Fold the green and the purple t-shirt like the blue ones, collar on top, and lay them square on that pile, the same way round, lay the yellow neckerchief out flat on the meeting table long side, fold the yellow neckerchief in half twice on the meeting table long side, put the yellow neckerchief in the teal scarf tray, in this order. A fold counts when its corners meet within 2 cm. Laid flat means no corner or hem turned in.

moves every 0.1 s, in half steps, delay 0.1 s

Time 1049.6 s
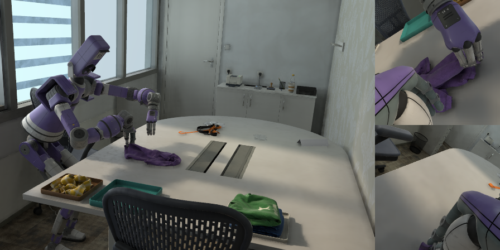C515 R417678797500600500513500599000t514538625i521549625m502547626r487547622e364650727 L447664825500600507497493600028t515475624i521432625m504431625r487431622e405620905

hold
hold
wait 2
R499486492500506500500
R497472483500512500500
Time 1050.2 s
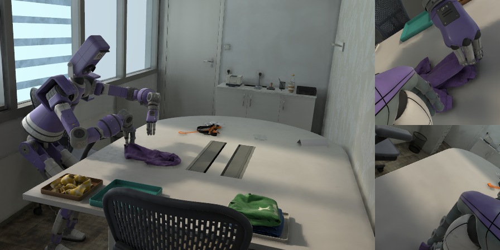C515 R417677797500600500514500599000t514538625i521549625m502547626r487547622e364650727 L447664825500600507497493600028t515475624i521432625m504431625r487431622e405620905

R495460472500518500500
R494454467500520500500
R492458460500522500500
R491468457499524502500
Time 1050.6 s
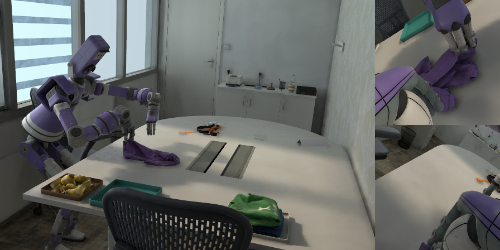C515 R416669792500600500526500597000t514538625i521549625m502547626r487547622e362647722 L447664825500600507497493600028t515475624i521432625m504431625r487431622e405620905

R490476451499524502500
R491480447500524500500
R492482443500526500500
R489488443500524500500
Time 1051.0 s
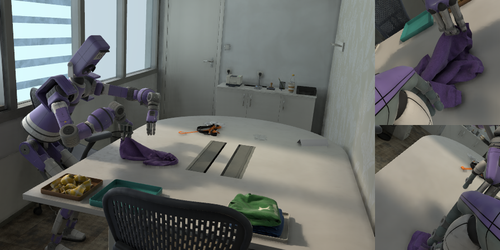C515 R414663781500600500543500590000t514538625i521549625m502547626r487547622e355643714 L447664825500600507497493600028t515475624i521432625m504431625r487431622e405620905

R487492442500524500500
R489498443500524500500
R490506444500522500500
R490516444500520500500
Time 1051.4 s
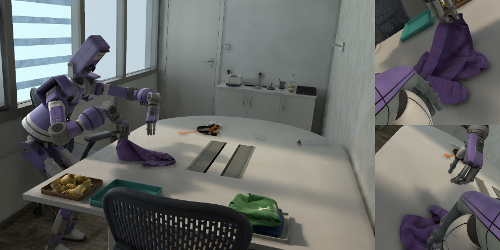C515 R412661769500600500559500581000t514538625i521549625m502547626r487547622e344639707 L447664825500600507497493600028t515475624i521432625m504431625r487431622e405620905

R491526447499520502500
R491530450499518502500
R492530460500516500500
R494524471500512500500
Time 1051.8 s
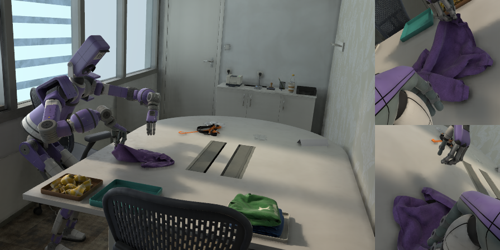C515 R409666757499600500570501571000t514538625i521549625m502547626r487547622e333635702 L447664825500600507497493600028t515475624i521432625m504431625r487431622e405620905

R496514485
R501504496498502499500
hold
R500500500500500500500
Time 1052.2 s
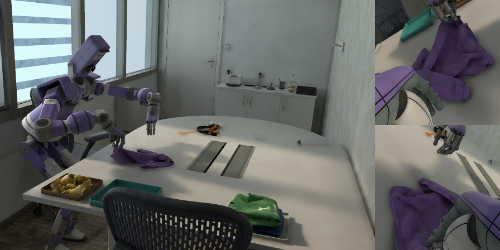C515 R409669753500600499574501567000t514538625i521549625m502547626r487547622e329634701 L447664825500600507497493600028t515475624i521432625m504431625r487431622e405620905

hold
hold
R496488492501498498500 L497498505497500500500
R496472482502498497500 L492494511496500499500
R494458471505496496500 L488490516493502500500
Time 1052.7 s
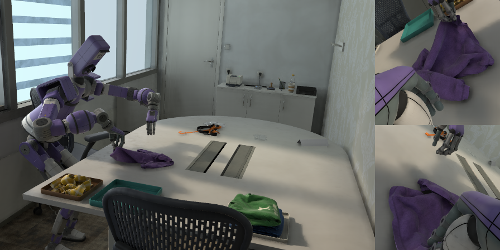C515 R408667752501600500574500568000t514538625i521549625m502547626r487547622e328633700 L446664826500600506497494600028t515475624i521432625m504431625r487431622e405620905

R494446467506496495500e476450483 L486488520490504500500
R495444469506496495500 L486490520488502499500
R495442472506494495500 L485492518488502499500
R495442479505494496500 L485494518490504500500
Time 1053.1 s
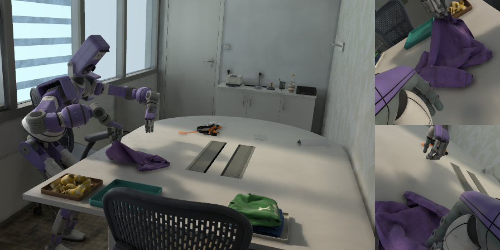C515 R407656745505600505571494570000t514538625i521549625m502547626r487547622e323623697 L443662830501600498498502600028t515475624i521432625m504431625r487431622e401620911

R499440484505494496500 L486494520490502500500
R501440491506492495500 L485494518490502500500
R503438495507490493500 L485494518490502500500
R504440498507488493500 L485496518490502500500
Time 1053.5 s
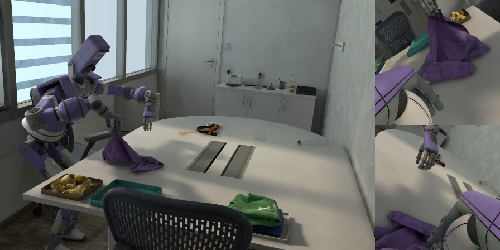C515 R407642743508599509567488573000t514538625i521549625m502547626r487547622e322619696 L440660833501600490500510600028t515475624i521432625m504431625r487431622e396621917

R507442500509488494500 L486498517490502500500
R509438501509486494500 L484498516490502500500
R510438500506486495500 L485500514490500500500
R511448498506490495500 L486500512492500501500
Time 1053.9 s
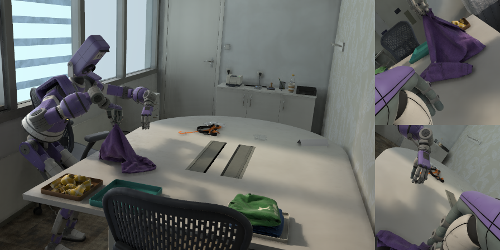C515 R408631743512598516560480578000t514538625i521549625m502547626r487547622e327620697 L437660836501599484502516599028t515475624i521432625m504431625r487431622e391622922

R510462500505494496500 L491500509494502501500e489494512
R506480499503496500500 L495500504
R503494500
hold
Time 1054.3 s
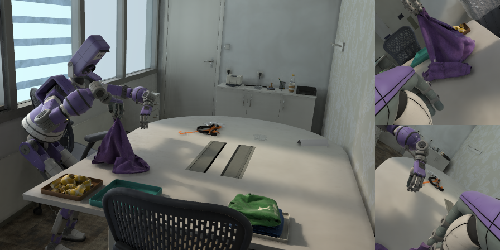C515 R410622743513597520554476580000t514538625i521549625m502547626r487547622e334621698 L435660838501598479502521598028t515475624i521432625m504431625r487431622e389621925

hold
hold
hold
hold
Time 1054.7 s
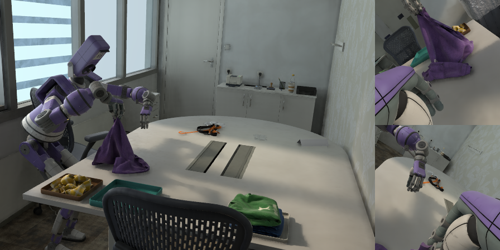C515 R411622743513597520554476581000t514538625i521549625m502547626r487547622e335621698 L435660838500598479502521598028t515475624i521432625m504431625r487431622e389621925

hold
hold
hold
hold
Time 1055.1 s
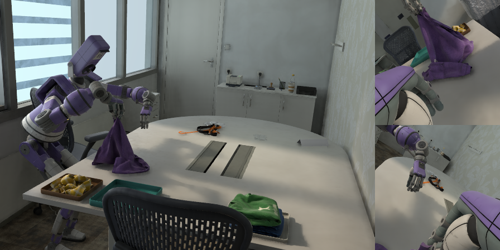C515 R411622743513597520554476581000t514538625i521549625m502547626r487547622e335621698 L435660838500598479502521598028t515475624i521432625m504431625r487431622e389621925

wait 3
R504504515498496499500
R509508533497492500500
R511516550496490502500
R510522559496488502500
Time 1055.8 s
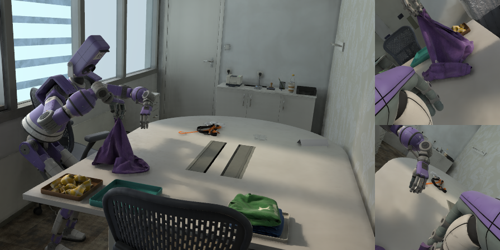C515 R412623747512597519551478583000t514538625i521549625m502547626r487547622e337623699 L435660838500598480502520598028t515475624i521432625m504431625r487431622e389621925

R509526560496486502500
R508528557495484504500
R508530555493486503500
R503532551494488501500
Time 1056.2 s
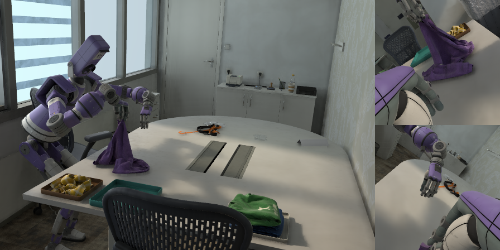C515 R413628759508598517543482588000t514538625i521549625m502547626r487547622e347627703 L435660838500598480502520598028t515475624i521432625m504431625r487431622e389621925

R500534552496488502500
R499540550496488502500
R501544547493488503500
R502550546493488503500
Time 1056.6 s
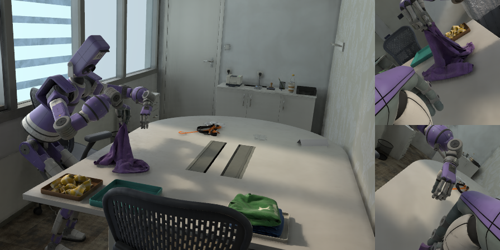C515 R414638771505599513534486593000t514538625i521549625m502547626r487547622e353631707 L435660838500598480502520598028t515475624i521432625m504431625r487431622e389621925

R502552543494488501500
R500554542494490501500
R501554540494490501500
R501554540494490501500
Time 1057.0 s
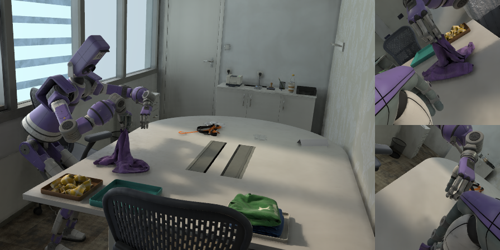C515 R414649780502600508527492596000t513538625i521549625m502547626r487547622e358636712 L435660838500598480502520598028t515475624i521432625m504431625r487431622e389621925

R501552537494492501500
R500552532494494501500
R500554532496494499500e506518516
R499556533496492499500
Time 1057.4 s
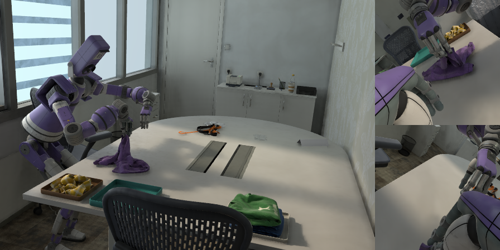C515 R414661788501600504521496598000t513538625i521549625m502547626r487547622e361642717 L435660838500598480502520598028t515475624i521432625m504431625r487431622e389621925

R498556530497492500500
R498558528496494502500
R498548520497496500500
R500536514498496499500
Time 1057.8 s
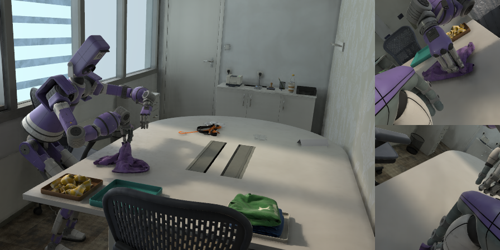C515 R414673795500600501516499599000t513539625i521549625m502547626r487547622e362646721 L435660838500598479502520598028t515475624i521432625m504431625r487431622e389621925

R500520507
hold
hold
hold
R499506504
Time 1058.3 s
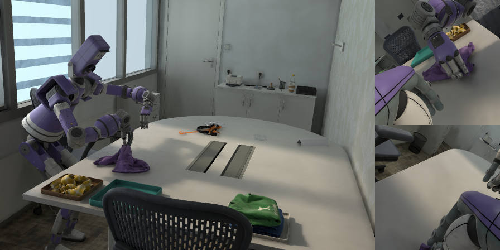C515 R414677796500600500514500599000t513539625i521549625m502547626r487547622e362649723 L435660838500598479502521598028t515475624i521432625m504431625r487431622e389621925

R500512510500498500500
R500520514
R500526517
R500528517500498500500
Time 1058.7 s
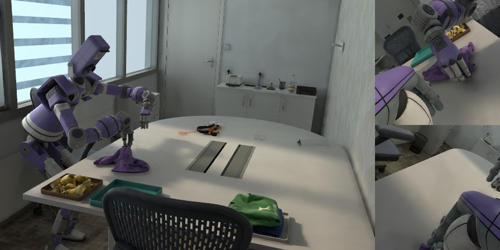C515 R414680798500600500513500599000t513539625i521549625m502547626r487547622e362650725 L435660838500598479502521598028t515475624i521432625m504431625r487431622e389621925

R500526517
R500522514
R499516509
R499508504
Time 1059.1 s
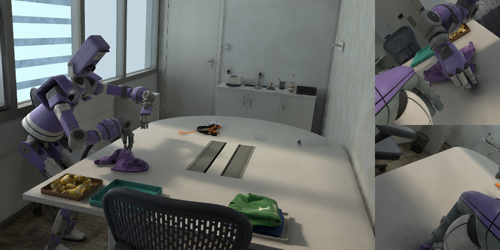C515 R414685802500600500513500599000t513539625i521549625m502547626r487547622e362652727 L435660838500598479502521598028t515475624i521432625m504431625r487431622e389621925

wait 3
Rt505531486i498482492
Rt504520491i499491496m502498497r500506501
Rt502500498i500509501m501512500r499518502
Rt502486499i500520501m500522501r499520501
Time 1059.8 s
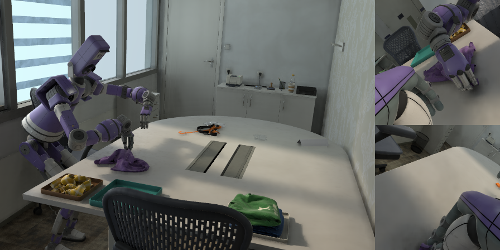C515 R414686802500600500513500599000t513539625i521550625m503549625r487551622e362653728 L435660838500598479502521598028t515475624i521432625m504431625r487431622e389621925

Rt502482501i500521501m501517500r501512499
Rt501485501i500516499m501513499r501509498
Rt500494500i500506499m501505499
Ri500501499
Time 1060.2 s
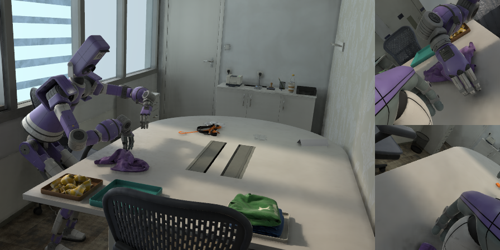C515 R414686802500600500513500599033t515523625i521572626m504570625r488569622e362653728 L435660838500598479502521598028t515475624i521432625m504431625r487431622e389621925

Ri500499500
hold
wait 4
R499480502497502500500t500501500r500496500
R499458502496504502500t500508499i500496500m500498500r500495500
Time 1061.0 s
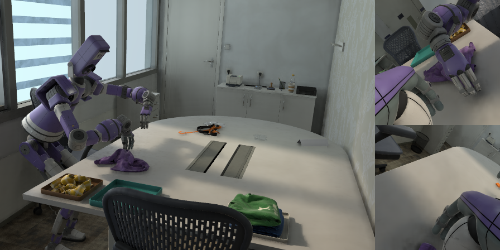C515 R414686802500600500513500599034t515522624i521571625m504571625r487571621e362653728 L435660838500598479502521598028t515475624i521432625m504431625r487431622e389621925

R498442499494506501500t500502500i500498500r500499500
R496434495494508501500t500506499i500497499r500497500
R496444492496516502500t501514497i500492498m500495499r500496500
R493458490496522502500t500498500i500501500m500499500r500501500
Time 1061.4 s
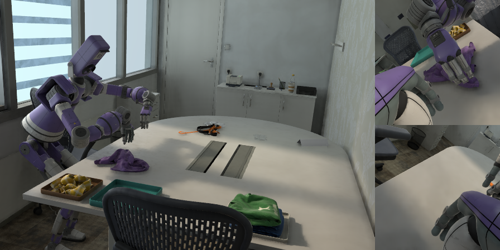C515 R413674802499600497517503598027t515527624i521568625m504569625r487568621e366649727 L435660838500598479502521598028t515475624i521432625m504431625r487431622e389621925

R489468480496524502500i500503501
R486470471496526502500t499491502m500502501
R483472458497526500500
R480478449496526502500
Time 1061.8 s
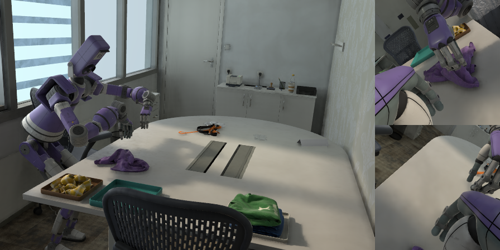C515 R410665796497600494537507593028t515525624i521568625m504568625r487569621e365645723 L435660838500598479502521598028t515475624i521432625m504431625r487431622e389621925

R476482441496526502500
R474486440496524502500
R475490445496520502500
R480496456497516500500
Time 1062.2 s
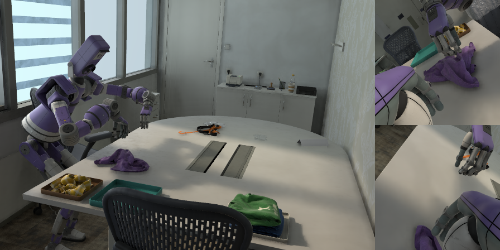C515 R406662785495600492552509585029t515524624i521568625m504569625r487569621e356642714 L435660838500598479502521598028t515475624i521432625m504431625r487431622e389621925

R489498477
R496500492499502502500
hold
hold
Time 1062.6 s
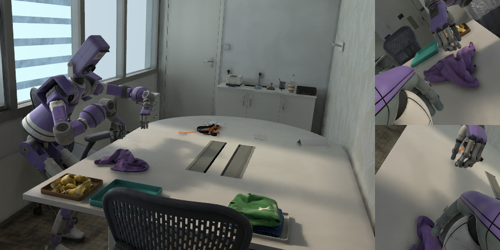C515 R403661779494599491558510581029t515524624i521568625m504569625r487569621e350639709 L435660838500598479502521598028t515475624i521432625m504431625r487431622e389621925

hold
B498496498
B496489494
B493481490
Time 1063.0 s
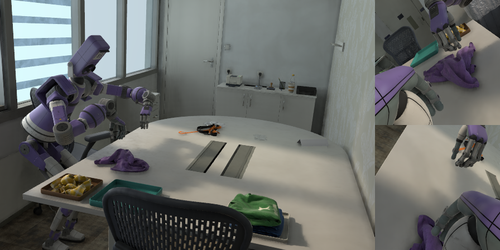C515 R402661778493599491559511580029t515524624i521568625m504569625r487569621e350639709 L435660837500598479502521598028t515475624i521432625m504431625r487431622e388621925

B491474487
B489470485
R500500500 B488469484
B488469484
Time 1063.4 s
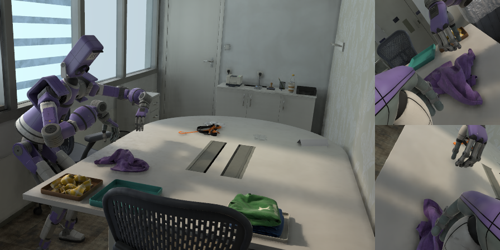C515 R394661763493599491562511578029t515524624i521568625m504569625r487569621e340639698 L429660821499598479507521598028t515475624i521432625m504431625r487431622e387621912

B489472485
B491477488
B493483491
B496490495
